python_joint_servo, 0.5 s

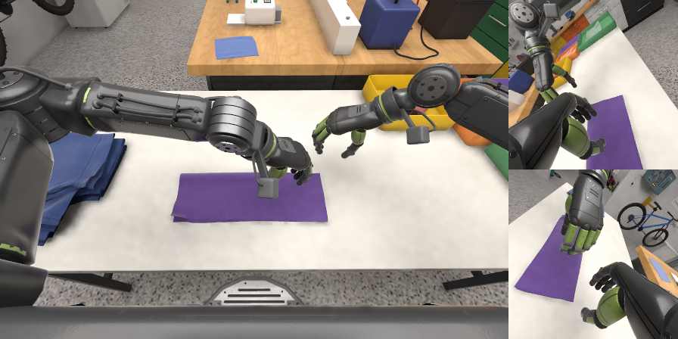R joints 75 64 -74 110 103 -61 -31, 434 -196 107, 1 1 -100, 30 95 2, 44, tips 15 18 124, 21 77 125, 4 76 125, -12 77 122, -28 79 109. L joints 90 23 -94 120 68 -54 33, 344 -74 104, 1 0 -100, -33 95 -1, 44, tips 15 -18 124, 21 -77 125, 4 -77 125, -13 -77 122, -28 -79 109. Torso joints 359. Base. Head 0 55. Camera 94 -2 517, 57 0 -82, 0 -100 0
right.servo_j([1.301, 1.109, -1.285, 1.920, 1.797, -1.069, -0.550])
right.gripper.move(0.044)
right.move_thumb(0.015, 0.018, 0.124)
right.move_index(0.021, 0.077, 0.125)
right.move_middle(0.004, 0.076, 0.125)
right.move_ring(-0.012, 0.077, 0.122)
right.move_little(-0.028, 0.079, 0.109)
left.servo_j([1.576, 0.399, -1.639, 2.101, 1.194, -0.942, 0.584])
left.gripper.move(0.044)
left.move_thumb(0.015, -0.018, 0.124)
left.move_index(0.021, -0.077, 0.125)
left.move_middle(0.004, -0.077, 0.125)
left.move_ring(-0.013, -0.077, 0.122)
left.move_little(-0.028, -0.079, 0.109)
torso.move(0.359)
base.move(0.000, 0.000, 0.000)
head.move(-0.001, 0.961)

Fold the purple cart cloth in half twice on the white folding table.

right.servo_j([1.250, 1.022, -1.287, 1.869, 1.870, -1.142, -0.806])
right.gripper.move(0.043)
right.move_thumb(0.015, 0.017, 0.124)
right.move_index(0.021, 0.076, 0.125)
right.move_ring(-0.012, 0.077, 0.121)
right.move_little(-0.028, 0.080, 0.109)
left.servo_j([1.519, 0.160, -1.656, 1.896, 1.313, -0.865, 0.294])
left.move_thumb(0.015, -0.017, 0.124)
left.move_index(0.021, -0.076, 0.125)
left.move_middle(0.004, -0.076, 0.125)
